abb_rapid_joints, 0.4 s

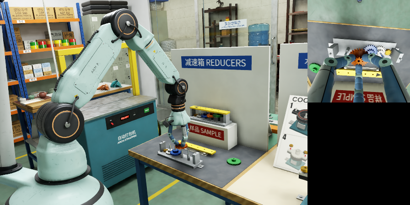R joints 23 31 106 4 35 -72, 434 -198 87, 1 -1 -100, 70 72 0, 19, tips 0 -18 146, 15 9 146, -15 9 147. Torso joints 280. Base. Camera -543 -629 553, 84 48 -25, 47 -88 -9
MoveAbsJ [23.4,31.3,105.7,4.3,35.4,-72.4], vmax, fine, tool0;
g_MoveTo 19.2;
Set_thumb [0.0,-17.8,146.4];
Set_index [15.1,8.5,146.4];
Set_middle [-15.2,9.0,147.0];
Set_torso [280.0];
Set_base [0.0,0.0,0.0];

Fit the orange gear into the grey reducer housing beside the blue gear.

MoveAbsJ [23.2,33.0,105.9,4.5,33.2,-76.0], vmax, fine, tool0;
g_MoveTo 4.4;
Set_thumb [0.0,-14.7,145.1];
Set_index [10.6,6.1,144.5];
Set_middle [-9.9,5.5,144.6];
Set_base [-0.2,0.2,0.0];
